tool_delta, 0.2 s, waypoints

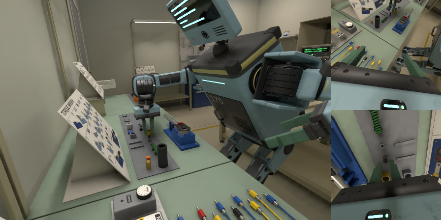R -96 315 725, 0 100 0, -94 0 -34, 22. L 253 173 352, -57 58 59, 72 0 69, 110. Base. Camera 368, -2 28 96, 100 6 0

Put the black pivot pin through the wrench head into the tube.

R500499502 L500500500500499499500 B500500500
